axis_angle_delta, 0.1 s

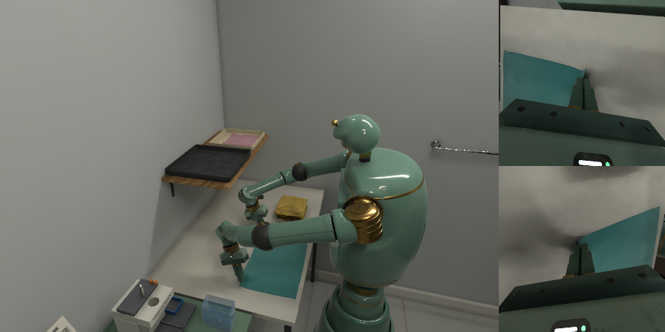R 495 -190 27, -37 -5 -93, -93 0 37, 2. L 496 170 25, -36 26 -90, 93 0 -37, 2. Base. Camera 142 1072 1010, 28 -86 -43, -95 -30 -3

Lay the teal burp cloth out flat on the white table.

right position: 0.0 0.0 0.0; gripper: 1.6
left position: 0.0 0.0 0.0; rotation: 0.01 -0.56 -0.83 0.1; gripper: 1.7
base: 0.0 0.0 0.0
